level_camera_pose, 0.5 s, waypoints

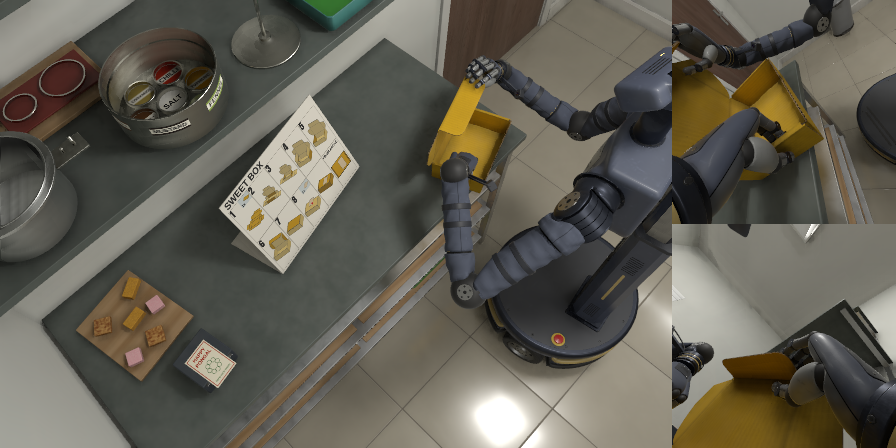R 277 1365 1115, -74 -10 -66, 22 -97 -10, 28, tips 14 26 124, 26 71 126, 4 67 125, -13 69 122, -28 68 110. L 248 1532 907, -4 100 3, -46 1 -89, 5, tips 15 -37 125, 22 -57 126, 2 -57 124, -10 -39 57, -21 -37 55. Base. Camera 2392, -8 89 45, 100 9 0
R569841529426490434522403490028t500500500i500500500m500500500r500500500l500500500 L562883477496600503454501411005t500500500i500500500m500500500r500500500l500500500 B500500500

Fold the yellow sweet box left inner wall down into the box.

R569842529426490433522403490063t501484500i490521496m500517501r501515499l501517499 L562887476500600500454500411000t501480493i500502499m500502498r500501506l501500500
